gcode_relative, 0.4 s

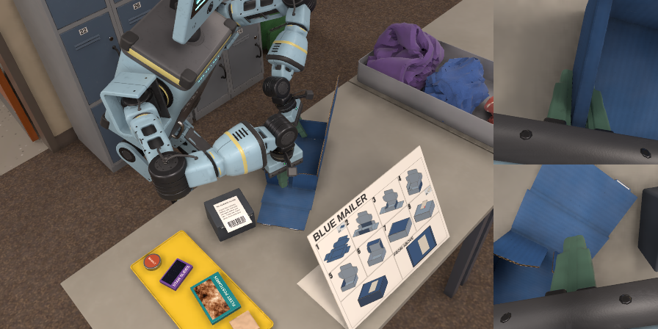R 517 -256 123, -1 1 -100, -61 -79 0, 0. L 473 71 26, 43 6 -90, 14 -99 0, 9. Base. Camera 881 -1135 1188, -33 61 -72, 92 39 -9

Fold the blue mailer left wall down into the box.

T1 G91 G1 X-0.2 Y-0.4 Z-0.8
T2 G91 G1 X27.4 Y18.6 Z0.3 A-0.2 B-0.2 C-1.4 S5.4
